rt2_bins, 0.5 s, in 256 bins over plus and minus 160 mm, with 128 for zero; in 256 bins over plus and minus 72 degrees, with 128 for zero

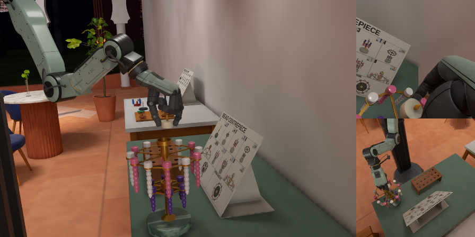R 548 -407 342, 3 0 -100, 94 -34 2, 19, tips 20 29 149, 20 81 150, 8 53 78, -14 51 70. Camera 400 -1418 594, 17 96 -23, 98 -19 -5

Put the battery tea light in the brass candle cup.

0 115 107 112 127 128 128 247 128 128 128 128 128 128 128 128 128 128 128 128
